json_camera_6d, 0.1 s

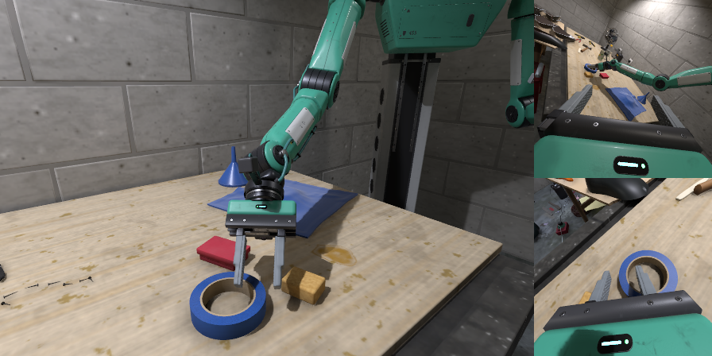R -13 148 421, -6 84 -55, -100 -1 9, 46. L 577 -172 562, -99 10 -5, -11 -67 74, 110. Camera 323, -1 -95 -31
{"right": {"position": [-0.013, 0.148, 0.421], "rotation": [-0.075, -0.550, -0.832, -0.996, -0.005, 0.093], "gripper": 0.046}, "left": {"position": [0.577, -0.172, 0.562], "rotation": [-0.039, -0.738, -0.673, -0.107, -0.667, 0.737], "gripper": 0.110}}

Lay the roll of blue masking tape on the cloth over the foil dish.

{"right": {"position": [-0.015, 0.170, 0.423], "rotation": [-0.075, -0.549, -0.832, -0.996, -0.007, 0.094], "gripper": 0.046}, "left": {"position": [0.577, -0.172, 0.562], "rotation": [-0.038, -0.738, -0.673, -0.107, -0.667, 0.738], "gripper": 0.110}}
